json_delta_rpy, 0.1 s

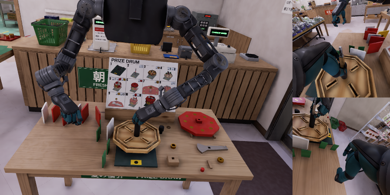R 478 -247 973, 0 0 -100, 58 82 0, 29, tips 16 16 107, 16 78 108, 6 44 74, -10 40 66. L 397 49 943, -38 -24 -89, -50 86 -2, 14, tips 16 -26 124, 15 -65 125, 7 -45 62, -10 -43 56. Base. Camera 1209 -11 1516, -88 9 -47, 5 99 10

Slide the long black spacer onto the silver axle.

{"right": {"grip": 0.31}, "left": {"grip": 0.18, "thumb": {"thumb_x": 0.3, "thumb_y": 2.4, "thumb_z": 0.1}, "index": {"index_x": 0.7, "index_y": -2.2, "index_z": 0.0}}}
